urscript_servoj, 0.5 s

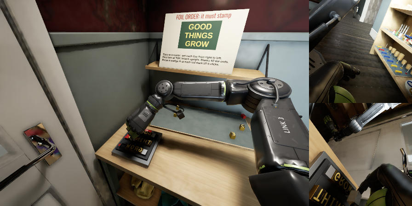R joints 113 51 -113 102 143 -54 -106, 458 -119 935, 41 31 -86, -60 80 0, 9, tips 17 30 124, 16 62 125, 6 45 63, -10 43 56, -22 42 51. L joints 20 0 128 34 62 67 36, -63 380 401, -65 51 -56, 66 75 -7, 96, tips 15 12 123, 21 -106 124, 4 -106 125, -13 -107 122, -28 -104 102. Torso joints 306. Base. Head -26 31. Camera 102 -40 1299, 77 -38 -51, -44 -90 0
servoj([1.9788, 0.8946, -1.9669, 1.7839, 2.4992, -0.9400, -1.8439]) # right
rq_move(231) # right
set_thumb([0.017, 0.030, 0.124]) # right
set_index([0.016, 0.062, 0.125]) # right
set_middle([0.006, 0.045, 0.063]) # right
set_ring([-0.010, 0.043, 0.056]) # right
set_little([-0.022, 0.042, 0.051]) # right
servoj([0.3461, 0.0020, 2.2289, 0.5939, 1.0801, 1.1735, 0.6217]) # left
rq_move(0) # left
set_thumb([0.015, 0.012, 0.123]) # left
set_index([0.021, -0.106, 0.124]) # left
set_middle([0.004, -0.106, 0.125]) # left
set_ring([-0.013, -0.107, 0.122]) # left
set_little([-0.028, -0.104, 0.102]) # left
set_torso([0.306])
set_base([0.000, 0.000, 0.0000])
set_head([-0.4524, 0.5350])

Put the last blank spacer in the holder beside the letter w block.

servoj([1.8864, 0.7585, -1.9107, 1.7063, 2.4991, -0.9352, -1.8932]) # right
rq_move(255) # right
set_thumb([0.017, 0.052, 0.117]) # right
set_index([0.019, 0.041, 0.117]) # right
set_little([-0.021, 0.041, 0.051]) # right
